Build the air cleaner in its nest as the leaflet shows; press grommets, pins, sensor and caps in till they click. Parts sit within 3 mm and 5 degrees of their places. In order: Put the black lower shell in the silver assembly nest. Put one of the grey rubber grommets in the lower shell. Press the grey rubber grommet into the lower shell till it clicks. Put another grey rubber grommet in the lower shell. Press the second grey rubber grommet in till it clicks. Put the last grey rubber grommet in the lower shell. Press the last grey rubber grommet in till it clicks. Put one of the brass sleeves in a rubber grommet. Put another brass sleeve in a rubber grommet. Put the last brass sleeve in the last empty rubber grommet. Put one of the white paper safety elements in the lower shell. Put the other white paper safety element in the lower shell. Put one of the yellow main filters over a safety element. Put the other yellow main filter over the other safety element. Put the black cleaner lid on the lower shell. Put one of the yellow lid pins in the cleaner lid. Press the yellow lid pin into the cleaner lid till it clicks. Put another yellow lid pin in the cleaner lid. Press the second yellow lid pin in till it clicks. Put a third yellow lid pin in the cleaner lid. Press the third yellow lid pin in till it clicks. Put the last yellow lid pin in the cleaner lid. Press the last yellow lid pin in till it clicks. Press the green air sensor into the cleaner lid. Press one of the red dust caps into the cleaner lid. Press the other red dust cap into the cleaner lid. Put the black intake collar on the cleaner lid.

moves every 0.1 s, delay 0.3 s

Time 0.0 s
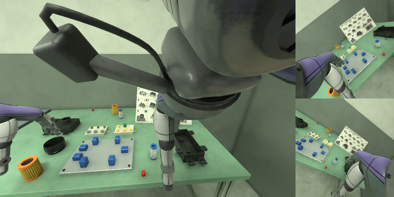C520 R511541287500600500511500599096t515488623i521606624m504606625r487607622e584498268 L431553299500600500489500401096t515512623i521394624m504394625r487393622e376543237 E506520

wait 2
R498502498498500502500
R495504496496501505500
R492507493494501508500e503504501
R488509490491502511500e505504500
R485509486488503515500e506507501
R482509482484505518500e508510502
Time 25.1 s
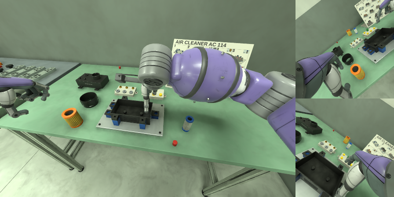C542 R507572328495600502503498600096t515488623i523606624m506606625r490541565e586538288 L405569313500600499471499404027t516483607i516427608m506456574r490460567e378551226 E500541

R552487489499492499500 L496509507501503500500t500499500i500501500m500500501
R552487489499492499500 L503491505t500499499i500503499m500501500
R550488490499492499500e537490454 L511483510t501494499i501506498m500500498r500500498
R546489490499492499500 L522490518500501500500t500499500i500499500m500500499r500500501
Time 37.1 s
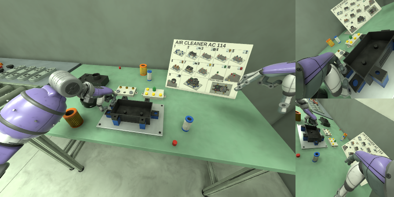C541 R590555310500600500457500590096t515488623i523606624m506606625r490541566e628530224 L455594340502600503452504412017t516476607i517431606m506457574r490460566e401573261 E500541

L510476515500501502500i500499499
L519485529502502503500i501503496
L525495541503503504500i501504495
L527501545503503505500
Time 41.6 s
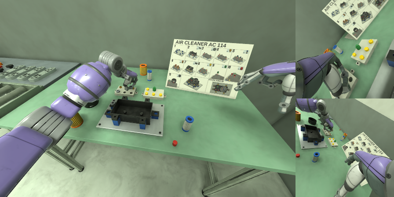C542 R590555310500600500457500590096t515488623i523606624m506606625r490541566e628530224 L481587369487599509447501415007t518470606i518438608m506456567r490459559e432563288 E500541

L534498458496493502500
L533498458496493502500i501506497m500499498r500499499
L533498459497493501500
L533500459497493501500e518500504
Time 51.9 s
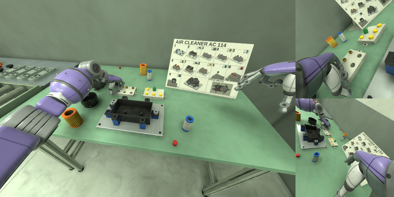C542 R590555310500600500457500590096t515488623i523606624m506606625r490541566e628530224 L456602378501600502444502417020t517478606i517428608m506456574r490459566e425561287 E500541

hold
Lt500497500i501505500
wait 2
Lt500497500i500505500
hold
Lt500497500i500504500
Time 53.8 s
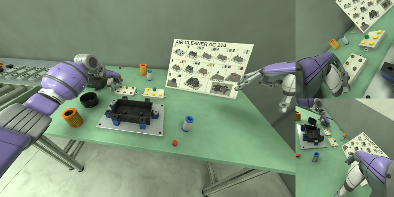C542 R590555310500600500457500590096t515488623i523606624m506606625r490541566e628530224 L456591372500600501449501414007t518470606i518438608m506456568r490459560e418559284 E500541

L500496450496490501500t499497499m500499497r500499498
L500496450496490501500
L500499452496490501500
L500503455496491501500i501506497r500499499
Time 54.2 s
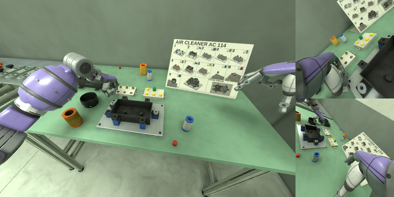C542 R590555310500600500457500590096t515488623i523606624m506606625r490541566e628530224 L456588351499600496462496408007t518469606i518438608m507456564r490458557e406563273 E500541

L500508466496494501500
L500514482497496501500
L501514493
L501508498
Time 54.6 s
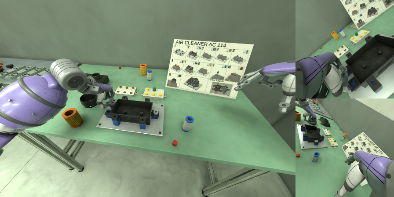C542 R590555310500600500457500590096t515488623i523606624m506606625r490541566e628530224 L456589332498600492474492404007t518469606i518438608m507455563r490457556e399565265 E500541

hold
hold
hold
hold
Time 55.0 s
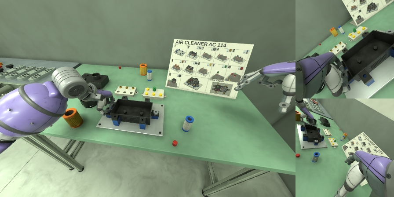C542 R590555310500600500457500590096t515488623i523606624m506606625r490541566e628530224 L456593330498600490476490403008t518469607i518438608m507455563r490457556e398566263 E500541

hold
hold
L498500500
L497501499
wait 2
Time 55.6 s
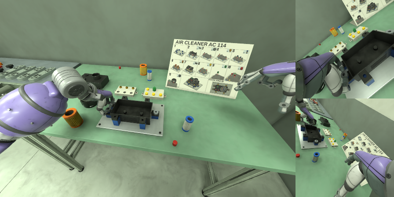C542 R590555310500600500457500590096t515488623i523606624m506606625r490541566e628530224 L456593330498599490476490403008t518470607i518437608m507455563r490457556e398566263 E500541

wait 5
L500501500
hold
L500503499
L500504499
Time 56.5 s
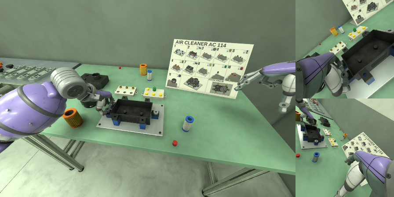C542 R590555310500600500457500590096t515488623i523606624m506606625r490541566e628530224 L455593330498599490476490403008t518470607i518437608m507455563r490457556e398566263 E500541

L500503500
L500501501501500499500
L500501501504500499500
L500502500506500499500
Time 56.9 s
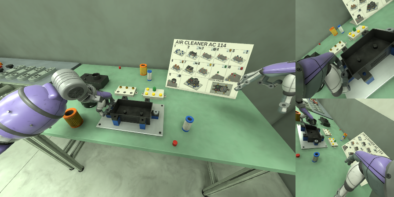C542 R590555310500600500457500590096t515488623i523606624m506606625r490541566e628530224 L455594330497599490476490403008t518470607i518437608m507455563r490457556e398566262 E500541

L500501499505500499500
L500502499503500499500
L500501500502500499500
hold
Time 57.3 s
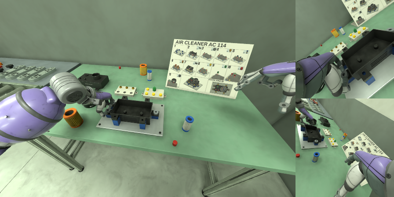C542 R590555310500600500457500590096t515488623i523606624m506606625r490541566e628530224 L455595330499600497476497403009t518470607i518437608m507455563r490457556e396567259 E500541

hold
Lt498497497
hold
hold
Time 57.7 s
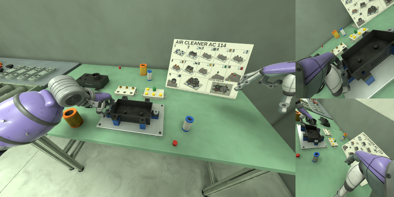C542 R590555310500600500457500590096t515488623i523606624m506606625r490541566e628530224 L455595330500600499476499403009t518470607i518437608m507455563r490457556e396567258 E500541

Lt500498499i501504499
Lt501500500i500501500
Lt501501500i500499500
Lt500502500i499498500
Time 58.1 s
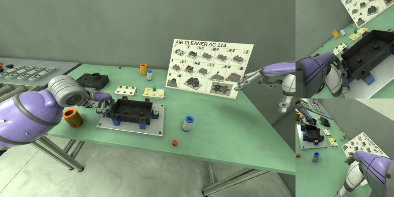C542 R590555310500600500457500590096t515488623i523606624m506606625r490541566e628530224 L455595330500600499476499403009t517470606i518437608m507455563r490457556e396567258 E500541

Lt500502500i500498499
Lt500503500i500497499
Lt499505500i499495500m500501504r500501504
Lt499504500i499496500m500502507r500502506
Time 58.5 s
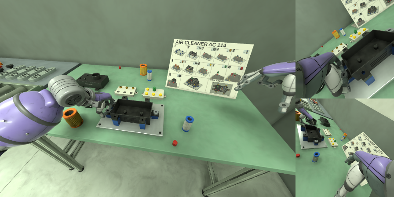C542 R590555310500600500457500590096t515488623i523606624m506606625r490541566e628530224 L455595330500600499476499403012t517472607i517434608m507455563r490457556e396567258 E500541

Lm500502507r500503507
Li500498500m500500506r500501505
L500497498m500499505r500500504
L499492495
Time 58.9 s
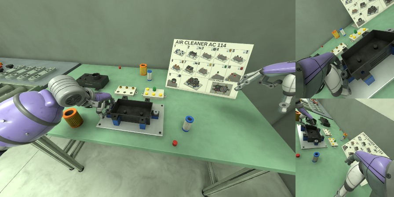C542 R590555310500600500457500590096t515488623i523606624m506606625r490541566e628530224 L455595330500600499476499403017t517477607i517431608m507457569r490460562e396567259 E500541

L497491490501499500500e492492495
L496495486r500500501
L497501487i500501500
L498507493
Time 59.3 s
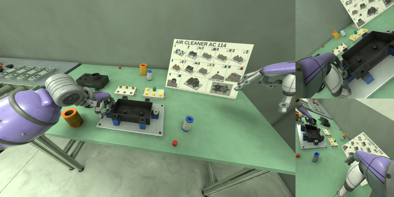C542 R590555310500600500457500590096t515488623i523606624m506606625r490541566e628530224 L455593328500600499476499403019t517477607i517429608m507456574r490460565e394566257 E500541

L500510498t500499500
L500512500
L500513499
L500514498i499498503
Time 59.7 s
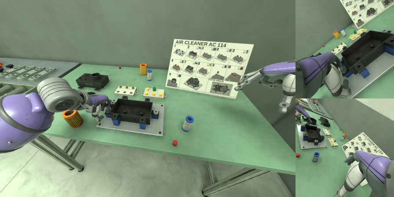C542 R590555310500600500457500590096t515488623i523606624m506606625r490541566e628530224 L454594325500600500477500403018t517477607i517431606m507456574r490460566e392565254 E500541

L500515498i499497505
hold
Li498496507
Li498495508
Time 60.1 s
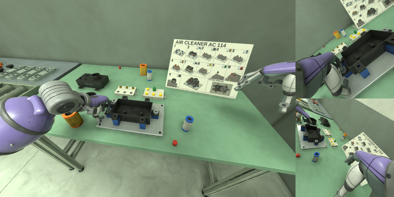C541 R590555310500600500457500590096t515488623i523606624m506606625r490541566e628530224 L454595326501600502477502403016t517476607i518432603m507456574r490460566e391566254 E500541

Li498494509
hold
Li498493509
L500509497t501499500i499497505
L500500497t501496499i500500503m500500499r500500499
L500489499497501502500t500494498i500503500m500500497r500500497
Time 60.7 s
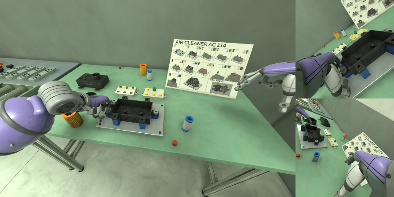C541 R590555310500600500457500590096t515488623i523606624m506606625r490541566e628530224 L454594326501600503477503403016t517476607i518432605m507456574r490460566e391566254 E500541

L501475502499501502500t500494498i500505499
L505470513t500501500i500500501m500500501r500500501
L511476528500500502500t500503501i500498501
L516487540501500503500
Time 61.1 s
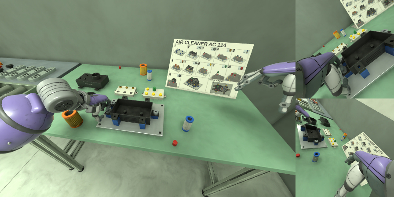C542 R590555310500600500457500590096t515488623i523606624m506606625r490541566e628530224 L454590325500600500476500403011t517471605i517433607m507456572r490460564e392564256 E500541

L518499545501500503500
L519506547502500503500
L519509547503500503500
L519509549503500503500e534495527
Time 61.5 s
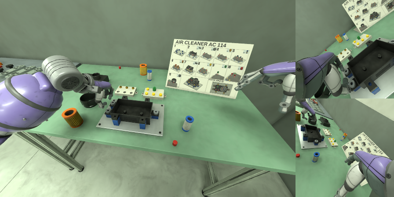C542 R590555310500600500457500590096t515488623i523606624m506606625r490541566e628530224 L459582338497600501476500403014t517473606i518432607m507456574r490460566e404564271 E500541

L518509548502500503500e534492525
L519509549503500503500e538492525
L519511548503500503500e541491523
L518512547503500503500e542488520
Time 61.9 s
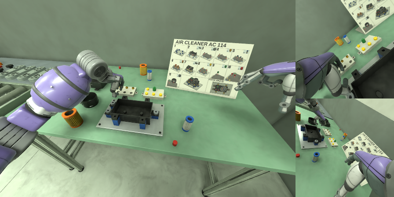C542 R590555310500600500457500590096t515488623i523606624m506606625r490541566e628530224 L467586358492600503476501403014t517473606i518432607m507456574r490460566e419562283 E500541

L516514544503500503500
L512518532
L507519517502499501500
L502516507
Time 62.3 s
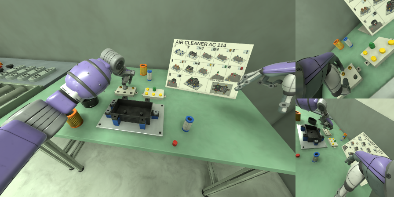C542 R590555310500600500457500590096t515488623i523606624m506606625r490541566e628530224 L475590379488599504475501403014t517473606i518432607m507456574r490460566e437556292 E500541

hold
L499503500
hold
hold
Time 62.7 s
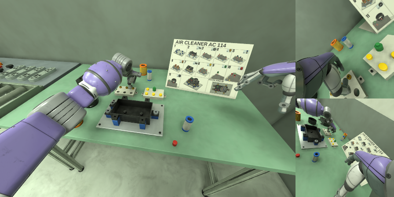C542 R590555310500600500457500590096t515488623i523606624m506606625r490541566e628530224 L478597386486599506476502403014t517473606i518432607m507456574r490460566e444556293 E500541

hold
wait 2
L500505500
L500511500
L501513500500501501500
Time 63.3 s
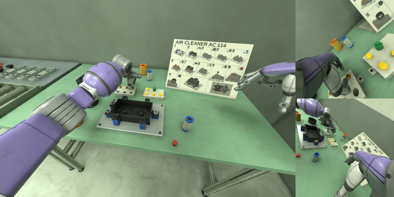C542 R590555310500600500457500590096t515488623i523606624m506606625r490541566e628530224 L478597386486599506476503403014t517473606i518432607m507456574r490460566e443557293 E500541

L500510501
L500506500
hold
L500501500
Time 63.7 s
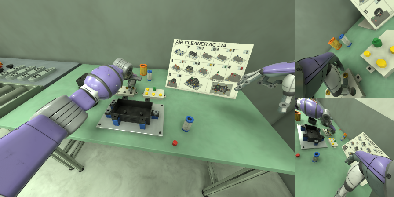C542 R590555310500600500457500590096t515488623i523606624m506606625r490541566e628530224 L478602386486599506475503403014t517473606i518432607m507456574r490460566e444558293 E500541

hold
Li499500501
Lt501498501i500502501
Lt500495501i500504501
Li500505500
Lt500497500i500505500
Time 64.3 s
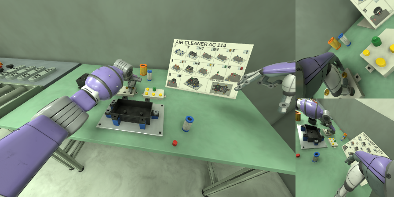C542 R590555310500600500457500590096t515488623i523606624m506606625r490541566e628530224 L478602386486599507475503403013t517473606i517433607m507456574r490460566e444558293 E500541

Li501505500
Lt501499500i501505500
Lt500498500i500505500
Lt500501499i500500499
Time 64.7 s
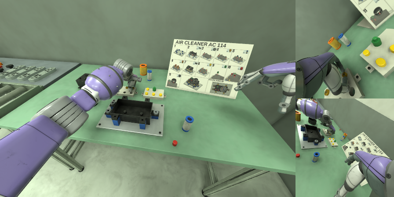C542 R590555310500600500457500590096t515488623i523606624m506606625r490541566e628530224 L478602386486599507475503403006t517469607i518439608m507456574r490460566e444558293 E500541

Lt500498498i500502498m500500499r500500499
Lt501496498i501504498m500500497r500500497
L500499500i501504499
L500491500t501496499i501505499m500500497r500500497
